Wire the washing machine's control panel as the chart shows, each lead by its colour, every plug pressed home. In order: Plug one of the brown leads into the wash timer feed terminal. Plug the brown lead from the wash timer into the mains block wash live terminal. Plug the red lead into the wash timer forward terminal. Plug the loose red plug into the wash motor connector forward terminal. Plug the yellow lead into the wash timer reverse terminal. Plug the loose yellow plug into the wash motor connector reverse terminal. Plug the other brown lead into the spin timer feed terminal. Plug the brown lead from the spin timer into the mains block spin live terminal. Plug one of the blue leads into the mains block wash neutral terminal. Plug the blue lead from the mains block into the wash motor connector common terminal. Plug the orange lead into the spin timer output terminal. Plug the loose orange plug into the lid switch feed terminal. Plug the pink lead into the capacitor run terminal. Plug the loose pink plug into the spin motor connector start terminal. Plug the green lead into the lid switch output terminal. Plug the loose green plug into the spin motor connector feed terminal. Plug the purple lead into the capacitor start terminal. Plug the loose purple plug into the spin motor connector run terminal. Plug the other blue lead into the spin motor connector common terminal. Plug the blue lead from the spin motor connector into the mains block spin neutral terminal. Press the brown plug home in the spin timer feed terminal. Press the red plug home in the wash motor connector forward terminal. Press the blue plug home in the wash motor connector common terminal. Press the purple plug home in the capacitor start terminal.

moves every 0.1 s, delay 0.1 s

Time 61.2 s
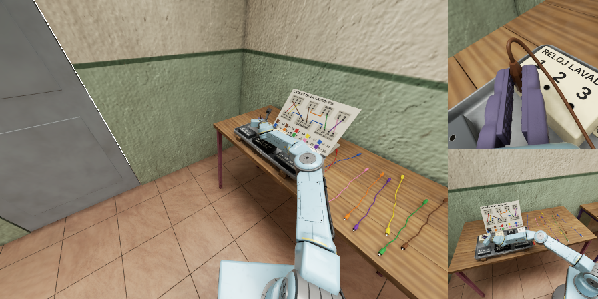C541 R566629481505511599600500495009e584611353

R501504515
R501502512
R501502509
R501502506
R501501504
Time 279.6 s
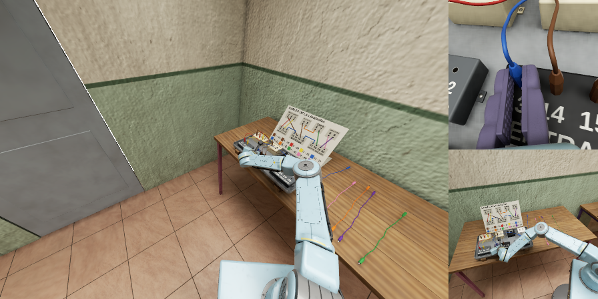C540 R562669445554533577582501442009e588622353

hold
hold
R500508500
R500506500
R500504499
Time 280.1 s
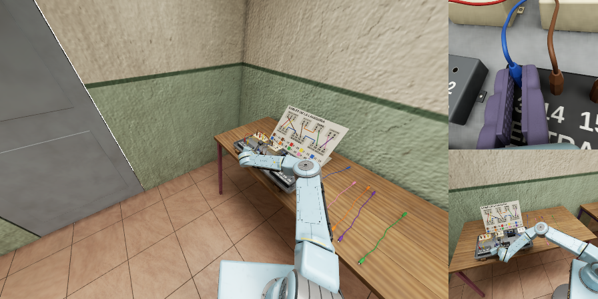C541 R562669445554533577582500442009e588622353

R500501499
R500499499
R500497499
hold
hold
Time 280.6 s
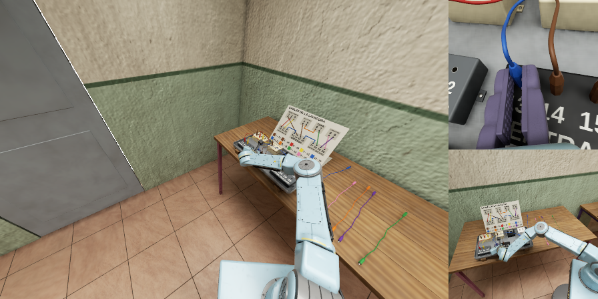C541 R562669444554535576582500442009e588621352

R500498499500500500514
R500498498500500500507
R500499498
R501501499
R499500497
